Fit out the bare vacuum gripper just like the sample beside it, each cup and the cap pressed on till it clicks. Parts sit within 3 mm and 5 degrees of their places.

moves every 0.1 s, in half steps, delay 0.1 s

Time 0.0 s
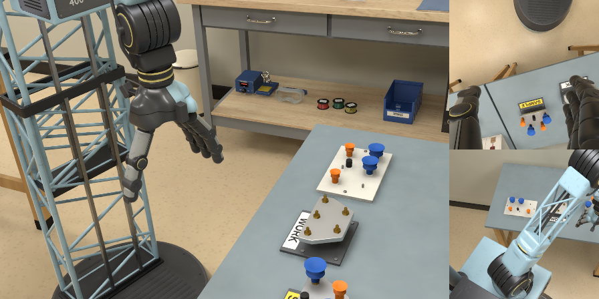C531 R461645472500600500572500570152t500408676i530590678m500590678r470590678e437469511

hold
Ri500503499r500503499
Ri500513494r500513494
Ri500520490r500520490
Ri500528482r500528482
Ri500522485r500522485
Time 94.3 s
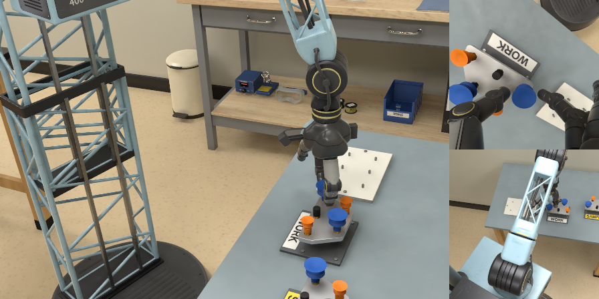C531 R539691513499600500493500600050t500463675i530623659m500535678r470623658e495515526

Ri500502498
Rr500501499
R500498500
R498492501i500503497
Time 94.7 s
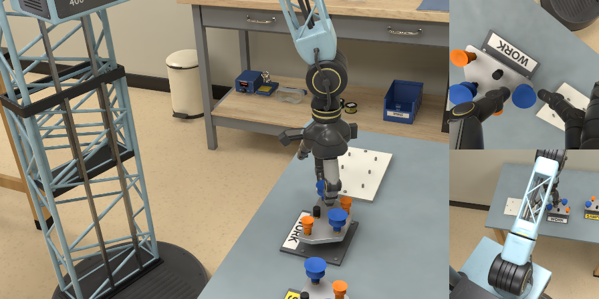C531 R539691513499600500493500600050t500462675i530621660m500535678r470624657e495515526

R498484501
R497474499
R499466498i500505496
R499456498
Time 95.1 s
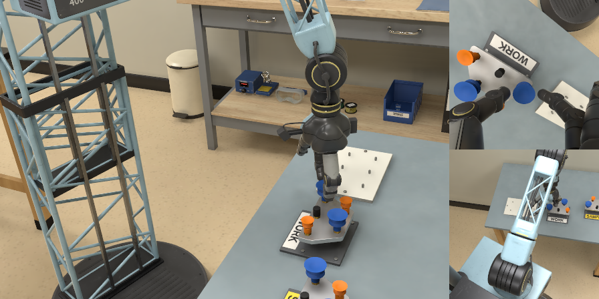C531 R539687513500600500493500600050t500462675i530622660m500535678r470624657e494512526

R499446498i500503497
R498440501
R494438501
R477440499
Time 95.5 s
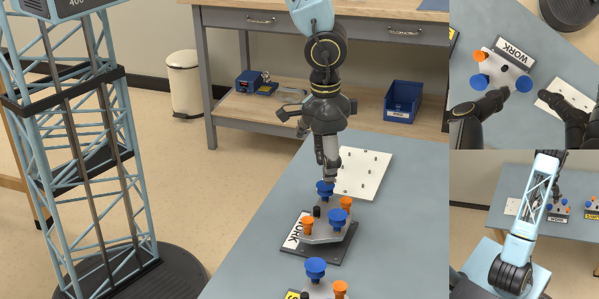C531 R539675513500600500493500600050t500462675i530625656m500535678r470624657e490503527

R453444498i500499501
R437454498
R430464497
R433472498
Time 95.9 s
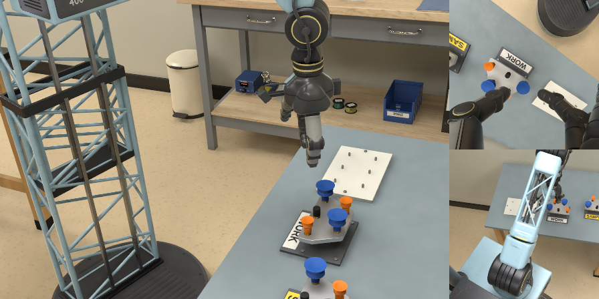C531 R526663513500600500493500600050t500462675i530624657m500535678r470624657e480488527

R436474496
R441478496
R446482497
R456486499
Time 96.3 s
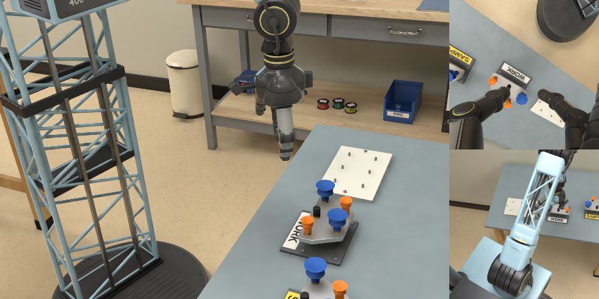C531 R513658512500600500493500600050t500462675i530624657m500535678r470624657e473480526

R466488500
R477492499
R486494499
hold
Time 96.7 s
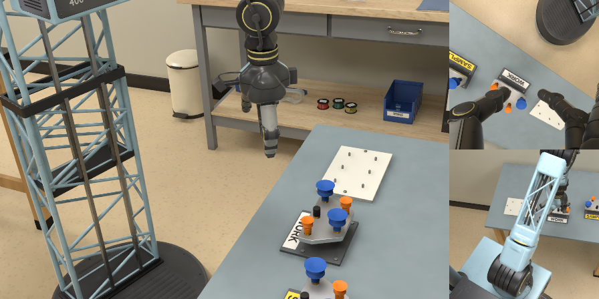C531 R508656512500600500493500600050t500462675i530624657m500535678r470624657e470478526

R498500501
hold
hold
hold
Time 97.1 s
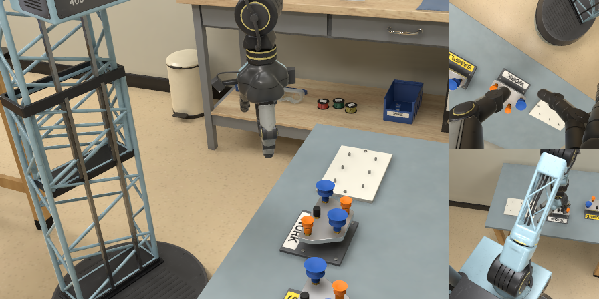C531 R507656512500600500493500600050t500462675i530624657m500535678r470624657e470478526

hold
hold
hold
hold
